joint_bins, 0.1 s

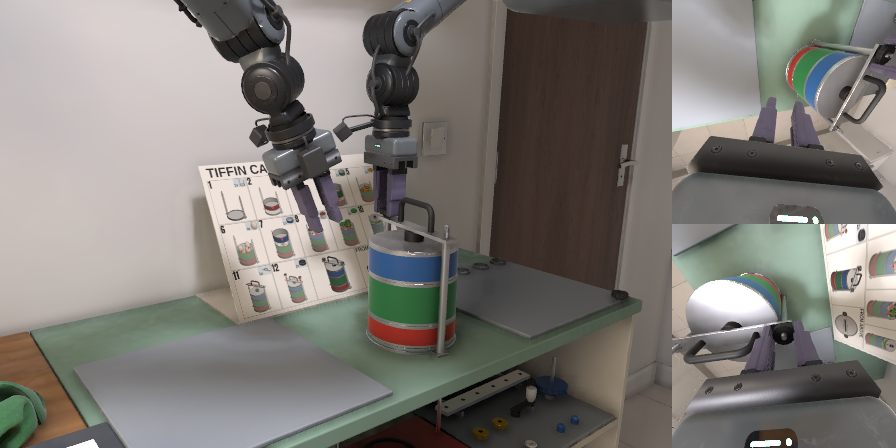R joints 92 2 -123 98 -57 -2 -77, 385 6 208, 0 0 -100, 99 -14 0, 29. L joints 85 60 -120 124 -45 -6 -42, 323 190 223, -5 -37 -93, -13 -92 37, 24. Torso joints 671. Base. Camera -370 693 414, 78 -59 -23, -60 -80 1

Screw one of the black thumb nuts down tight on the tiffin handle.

120 130 134 125 122 123 163 67 126 127 127 126 130 127 126 64 132 128 128 128
